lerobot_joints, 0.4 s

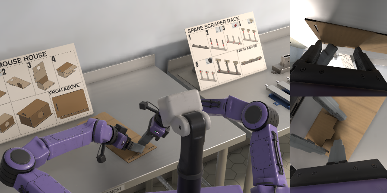R joints 130 9 46 80 -5 -49 151, 575 54 820, 15 53 -83, 96 -27 0, 0. L joints 126 51 55 109 111 32 158, 569 93 827, 44 -64 -64, 82 57 0, 84. Torso joints 501. Base. Camera -858 233 1916, 84 -11 -53, -13 -99 0
{"right_j1.pos": 130.0, "right_j2.pos": 9.4, "right_j3.pos": 46.0, "right_j4.pos": 80.2, "right_j5.pos": -5.4, "right_j6.pos": -49.2, "right_j7.pos": 151.0, "right_grip.pos": 0, "left_j1.pos": 125.9, "left_j2.pos": 51.0, "left_j3.pos": 54.7, "left_j4.pos": 109.1, "left_j5.pos": 111.2, "left_j6.pos": 32.4, "left_j7.pos": 158.3, "left_grip.pos": 89, "t1.pos": 501.3, "forward.pos": 0.0, "left.pos": 0.0, "turn_left.pos": 0.0}

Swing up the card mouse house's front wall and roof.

{"right_j1.pos": 129.4, "right_j2.pos": 8.9, "right_j3.pos": 45.8, "right_j4.pos": 79.8, "right_j5.pos": -5.5, "right_j6.pos": -49.3, "right_j7.pos": 151.0, "right_grip.pos": 0, "left_j1.pos": 133.9, "left_j2.pos": 48.6, "left_j3.pos": 54.5, "left_j4.pos": 105.5, "left_j5.pos": 112.1, "left_j6.pos": 50.9, "left_j7.pos": 153.3, "left_grip.pos": 83, "t1.pos": 500.9, "forward.pos": 0.3, "left.pos": 0.0, "turn_left.pos": 0.0}
